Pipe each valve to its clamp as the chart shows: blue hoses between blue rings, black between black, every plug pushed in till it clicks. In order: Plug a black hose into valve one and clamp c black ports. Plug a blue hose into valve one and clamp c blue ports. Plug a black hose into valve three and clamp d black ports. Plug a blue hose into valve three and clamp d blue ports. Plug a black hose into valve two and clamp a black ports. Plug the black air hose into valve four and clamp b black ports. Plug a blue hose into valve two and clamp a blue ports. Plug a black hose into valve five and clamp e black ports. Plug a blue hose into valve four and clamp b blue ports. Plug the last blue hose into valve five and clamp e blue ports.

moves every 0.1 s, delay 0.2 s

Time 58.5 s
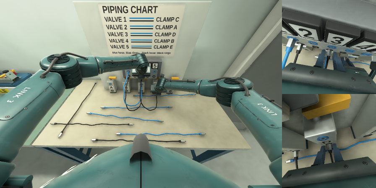C545 R531633388500582557600501500025e580555307 L502599388501582557600500498025e442539312 E500545

R505467480500510500500 L490477487500495500500
R510471482500514500500 L480477486500493500500
R514479485499517500504e507486499 L472479485499493500504
R517486488499519500500 L466481486499493500500
R518492490499519500500 L463484486500493500500e469485492
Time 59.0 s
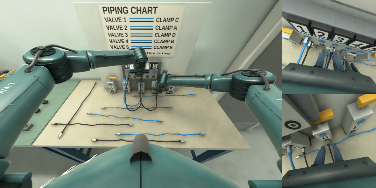C545 R534618379510582557599500483026e587546306 L496588382496582558600500506025e432532311 E500545

R518496491499519500500 L463488485500493500500
R517497491500518499500 L464492484499493500500
R515498491500518499500 L466497484499493500500
R512499491499519500500 L469501485500493500505
R510500490499519500500 L473506484500493500500
